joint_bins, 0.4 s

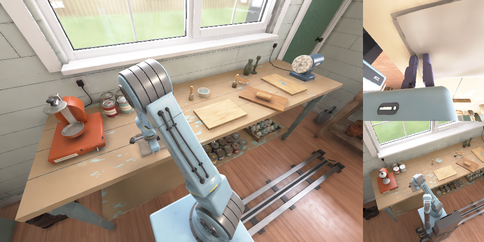R joints -25 34 -15 121 9 34 78, 467 101 897, -5 0 -100, 100 0 -5, 13. Torso joints 535. Base. Camera 13 149 1526, 64 -31 -70, -43 -90 0

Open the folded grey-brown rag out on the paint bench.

128 127 128 128 127 129 128 0 128 128 128 128
